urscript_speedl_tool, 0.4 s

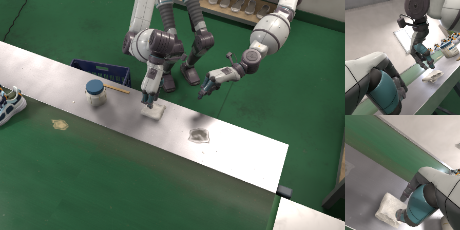R -39 1130 918, -1 100 -3, -41 -3 -91, 11, tips 21 36 153, 23 80 155, 9 54 93. L 164 1111 934, -53 75 -39, 60 66 45, 0, tips 30 -55 100, 26 -59 153, 8 -54 93. Camera 1997, 3 80 60, 100 -4 0

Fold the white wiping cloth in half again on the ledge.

speedl(in_tool([0.002, 0.005, 0.024, -0.07, -0.01, 0.00]), a=5) # right
rq_move(232) # right
set_thumb([0.000, 0.000, 0.000]) # right
set_index([0.000, 0.000, 0.000]) # right
set_middle([0.000, 0.000, 0.000]) # right
speedl(in_tool([0.000, 0.000, 0.000, 0.00, 0.00, 0.00]), a=5) # left
rq_move(255) # left
set_thumb([0.000, 0.000, 0.000]) # left
set_index([0.000, 0.000, 0.000]) # left
set_middle([0.000, 0.000, 0.000]) # left
